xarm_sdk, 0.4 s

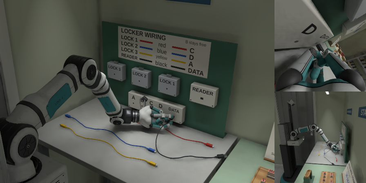R 803 -150 59, 59 -81 -6, -81 -59 0, 30, tips 0 18 123, -22 7 81, 15 20 145, -15 20 145, 12 14 101. Base. Camera -394 -711 788, 77 48 -41, 53 -85 1
arm.set_servo_cartesian([803.2, -149.9, 58.5, 175.4, -86.6, -49.1])
arm.set_gripper_position(160)
arm.move_thumb(0.0, 18.3, 123.3)
arm.move_index(-21.6, 7.3, 81.4)
arm.move_middle(14.9, 20.3, 145.2)
arm.move_ring(-15.1, 20.3, 145.2)
arm.move_little(11.9, 13.7, 101.0)
base.move(0.0, 0.0, 0.0)

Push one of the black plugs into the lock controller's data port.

arm.set_servo_cartesian([792.7, -147.1, 57.9, 174.8, -86.6, -48.6])
arm.set_gripper_position(204)
arm.move_thumb(0.0, 26.6, 110.6)
arm.move_index(-19.7, 6.4, 93.1)
arm.move_middle(15.3, 20.9, 145.8)
arm.move_ring(-15.5, 21.0, 145.9)
arm.move_little(18.8, 9.2, 93.0)
